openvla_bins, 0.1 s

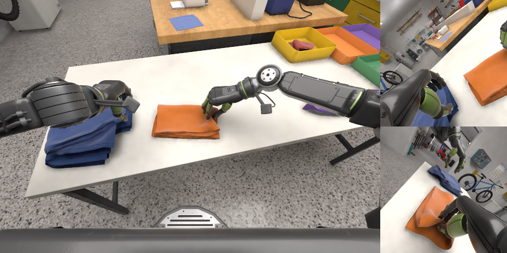R 75 -41 587, -28 54 79, -96 -19 -22, 4, tips 13 35 125, 21 54 126, 3 54 127, -13 49 123, -27 49 109. L -193 -54 486, 0 39 92, -1 92 -39, 46, tips 15 -17 124, 21 -77 126, 4 -77 125, -13 -78 121, -27 -79 110. Base. Head 0 55. Camera 509, 0 -57 -82

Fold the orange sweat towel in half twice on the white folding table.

128 129 129 128 128 128 0 128 128 128 128 128 128 128 128 128 128 128 128 128 128 128 128 128 128 128 128 128 122 128 128 128 128 128 128 128 128 128 128 128 128 128 128 128 128 128 128 128 128
